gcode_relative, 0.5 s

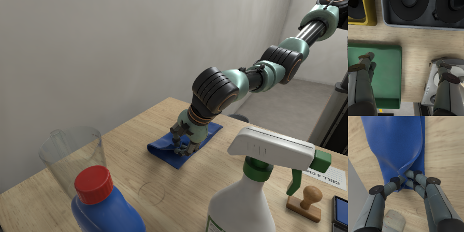R 653 -472 35, -7 -41 -91, 17 89 -42, 0, tips 0 -10 146, 12 5 146, -12 5 147. L 657 237 89, 0 0 -100, 0 -100 0, 126, tips 0 75 145, 12 -74 147, -12 -74 147. Camera 981 -242 395, -67 -51 -53, -60 80 -1

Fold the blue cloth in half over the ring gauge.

T1 G91 G1 X3.7 Y1.2 Z11.3 A0.3 B-1.4 C0.2 S48.8
T1 M100 (thumb) 0.0 -29.2 3.9
T1 M100 (index) 0.0 28.3 2.6
T1 M100 (middle) 0.0 29.3 2.2
T2 G91 G1 X-0.1 Y-0.4 Z0.1
